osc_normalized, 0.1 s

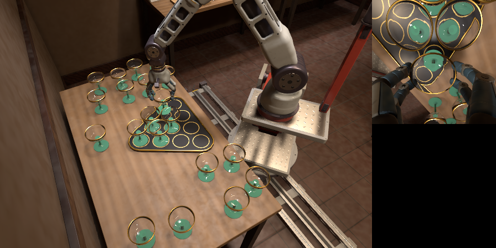R 414 -500 134, 0 0 -100, 37 -93 0, 74, tips 19 -48 147, 18 42 147, -18 41 147, -18 -43 147. Base. Camera 1179 -32 927, -61 -28 -75, -39 92 -2

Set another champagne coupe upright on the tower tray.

[0.002, 0.001, -0.039, 0.000, 0.000, 0.000, 0.07, 0.000, 0.000, 0.000, 0.000, 0.000, 0.000, 0.000, 0.000, 0.000, 0.000, 0.000, 0.000, 0.000, 0.000, 0.000]
